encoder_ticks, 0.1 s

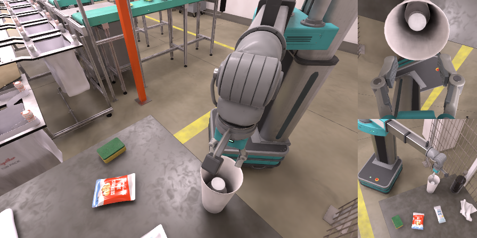R joints -69 180 185 0 -90 4, 354 788 261, 0 0 -100, 91 -42 0, 46. Torso joints 711. Camera 427 1008 593, 9 -70 -70, -100 -9 -3
1265,180,185,2049,1025,2093,46,711

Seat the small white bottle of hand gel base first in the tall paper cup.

1264,180,185,2049,1025,2093,46,713
